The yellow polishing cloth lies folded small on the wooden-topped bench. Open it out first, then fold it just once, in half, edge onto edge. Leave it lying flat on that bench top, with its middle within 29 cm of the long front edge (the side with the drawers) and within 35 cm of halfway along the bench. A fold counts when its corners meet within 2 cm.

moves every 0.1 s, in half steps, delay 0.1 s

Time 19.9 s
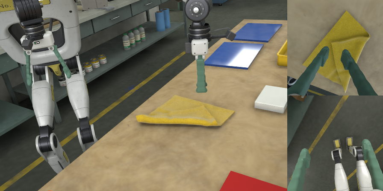C528 R402603486500600500402500482124e335508468 L534618460499600495482495402030e519506529

L498558492
L498552494499498498500
L499540496
L498530499
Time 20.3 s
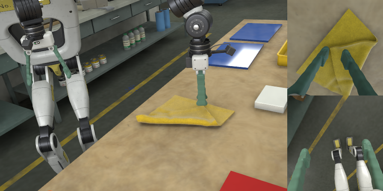C528 R403603486500600500402500482124e335508468 L534629459500600496482496402030e518512525

L500522500500500500470
L501512498
L499504498
L499500498
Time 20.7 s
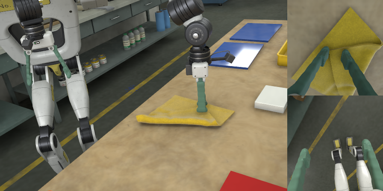C528 R403603486500600500402500482124e335508468 L534633458500600496482496402022e518514524

L499500498
hold
L499500498
L499494496
